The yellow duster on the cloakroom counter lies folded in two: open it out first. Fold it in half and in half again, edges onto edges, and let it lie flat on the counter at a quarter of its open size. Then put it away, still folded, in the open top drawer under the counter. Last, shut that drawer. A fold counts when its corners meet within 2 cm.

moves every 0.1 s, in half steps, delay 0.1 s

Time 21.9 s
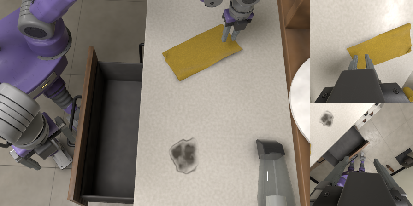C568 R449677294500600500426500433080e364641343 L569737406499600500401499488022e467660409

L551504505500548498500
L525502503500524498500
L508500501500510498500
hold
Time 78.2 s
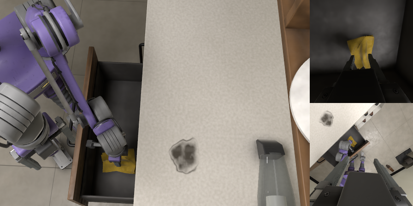C568 R449677294500600500426500433080e364641343 L471804319500600500496500400042e444664366

L500464500
L500484500
L500496500
hold
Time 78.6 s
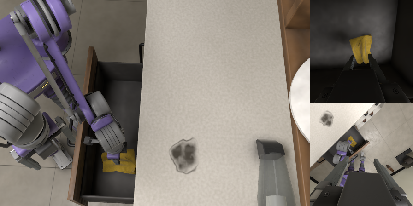C568 R449677294500600500426500433080e364641343 L471796319500600500496500400042e441659371

L500500500
hold
L500504502500500500497
L500526518500494500500
L501550532500488500500
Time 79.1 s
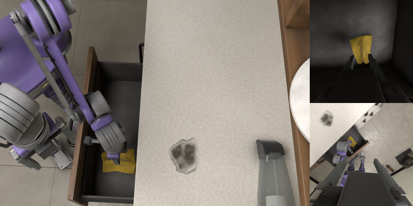C568 R449677294500600500426500433080e364641343 L471796320500600500496500400041e441659371

L502562540500484500497
L502562538500484500500
L503558526500488500500
L501552514502494500500
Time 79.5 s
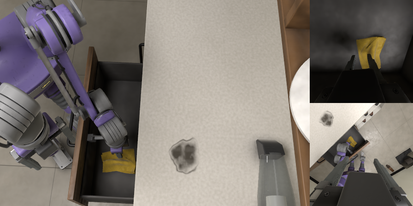C568 R449677294500600500426500433080e364641343 L472809328500600499507499400036e446666366

L500540502
L500528496500500500491
L499516494
L501506494500500500491
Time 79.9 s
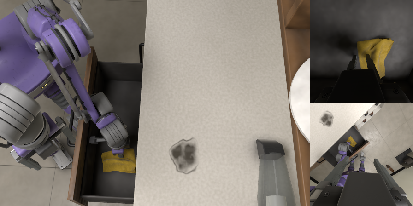C568 R449677294500600500426500433080e364641343 L472817328500600499509499400027e450673361

L501506492
L501506492502500500491
L503506490
L503506492502500500495
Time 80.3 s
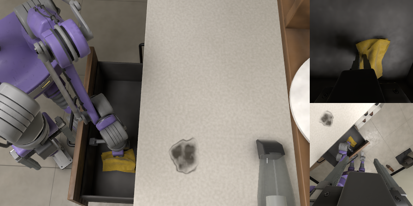C568 R449677294500600500426500433080e364641343 L472817326500600500509500400010e450673361

L501506490500500500495
L501506488
L501506488
L501504492
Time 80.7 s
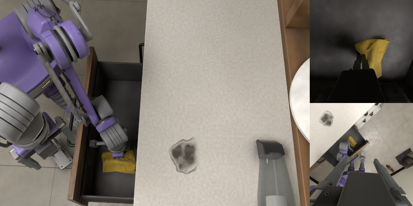C568 R449677294500600500426500433080e364641343 L472817325501600500509500400003e449674360

L501488494
L502474496
L500476500
L500488500
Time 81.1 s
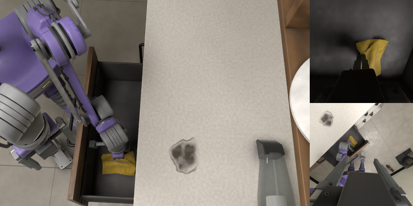C568 R449677294500600500426500433080e364641343 L472813324500600500509500400003e448672362

L500496500
hold
hold
hold
L498470498498504500500
